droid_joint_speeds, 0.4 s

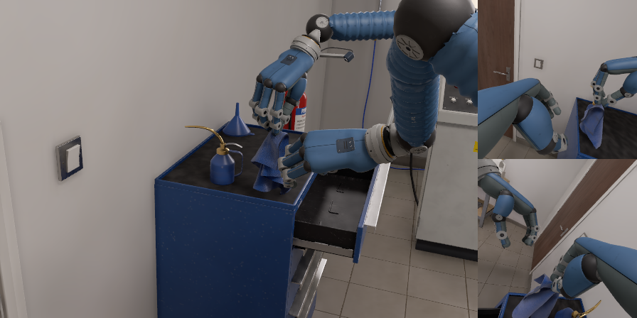R joints 124 50 53 78 -35 -53 -61, 770 -347 376, 14 5 -99, 39 91 11, 0, tips 28 64 198, 38 87 201, 7 82 199, -22 81 194. L joints 127 -3 57 115 48 68 0, 638 -192 328, 41 -57 -71, -87 -48 -12, 59, tips 27 -31 198, 37 -115 200, 7 -117 200, -22 -117 194. Torso joints 334. Camera 411 1042 840, 30 -88 -37, -94 -33 4

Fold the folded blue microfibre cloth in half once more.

[0.24, 0.04, -0.22, 0.07, -0.09, 0.10, 0.53, 1.00, 0.000, 0.000, 0.000, 0.000, 0.000, 0.000, 0.000, 0.000, 0.000, 0.000, 0.000, 0.000, -0.29, -0.22, 0.00, -0.17, -0.32, 0.45, 0.70, 0.64, 0.000, 0.001, 0.003, 0.000, -0.013, 0.003, 0.000, -0.002, 0.002, 0.000, 0.000, 0.000, 0.000]
